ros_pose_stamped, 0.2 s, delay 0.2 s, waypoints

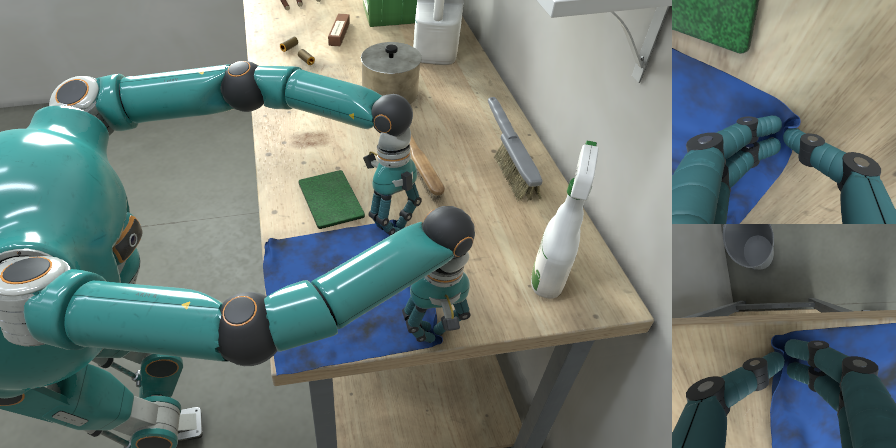R 671 -266 914, 0 0 -100, -100 -1 0, 1, tips 0 -9 141, 12 9 143, -12 10 143. L 663 -20 915, 5 -17 -98, 90 44 -3, 1, tips 0 8 141, 12 -10 143, -12 -10 144. Camera 456 -804 1743, 8 70 -71, 99 -14 -3
right_pose: {position: {x: 0.6709, y: -0.2664, z: 0.9140}, orientation: {x: -0.712, y: 0.702, z: -0.003, w: 0.000}}
right_gripper: {position: 0.0009}
right_thumb: {thumb_x: 0.0000, thumb_y: -0.0086, thumb_z: 0.1412}
right_index: {index_x: 0.0115, index_y: 0.0091, index_z: 0.1434}
right_middle: {middle_x: -0.0115, middle_y: 0.0097, middle_z: 0.1435}
left_pose: {position: {x: 0.6629, y: -0.0200, z: 0.9149}, orientation: {x: 0.526, y: 0.845, z: -0.061, w: 0.067}}
left_gripper: {position: 0.0015}
left_thumb: {thumb_x: 0.0000, thumb_y: 0.0084, thumb_z: 0.1414}
left_index: {index_x: 0.0115, index_y: -0.0103, index_z: 0.1427}
left_middle: {middle_x: -0.0115, middle_y: -0.0101, middle_z: 0.1439}

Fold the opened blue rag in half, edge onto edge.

right_pose: {position: {x: 0.6673, y: -0.2671, z: 0.9120}, orientation: {x: -0.707, y: 0.708, z: -0.001, w: -0.002}}
right_gripper: {position: 0.0012}
right_thumb: {thumb_x: 0.0000, thumb_y: -0.0047, thumb_z: 0.1405}
right_index: {index_x: 0.0115, index_y: 0.0044, index_z: 0.1431}
right_middle: {middle_x: -0.0115, middle_y: 0.0057, middle_z: 0.1431}
left_pose: {position: {x: 0.6602, y: -0.0203, z: 0.9123}, orientation: {x: 0.526, y: 0.845, z: -0.061, w: 0.067}}
left_gripper: {position: 0.0000}
left_thumb: {thumb_x: 0.0000, thumb_y: 0.0033, thumb_z: 0.1405}
left_index: {index_x: 0.0115, index_y: -0.0063, index_z: 0.1430}
left_middle: {middle_x: -0.0115, middle_y: -0.0062, middle_z: 0.1436}
